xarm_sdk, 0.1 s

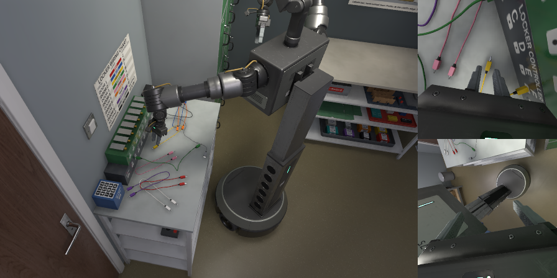R 317 -140 480, -34 44 -83, 59 -59 -55, 110. L 412 525 61, -2 25 -97, 100 6 0, 26. Base. Camera -506 1050 1348, 44 -46 -77, -68 -73 5
right.set_servo_cartesian([316.6, -139.8, 480.0, -146.5, -3.1, 42.9])
right.set_gripper_position(850)
left.set_servo_cartesian([412.1, 524.6, 60.9, -179.8, -14.3, 93.2])
left.set_gripper_position(199)
base.move(0.0, 0.0, 0.0)

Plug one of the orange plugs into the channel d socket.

right.set_servo_cartesian([317.0, -140.5, 479.8, -146.5, -3.1, 42.9])
left.set_servo_cartesian([415.4, 528.1, 56.9, -180.1, -13.8, 89.8])
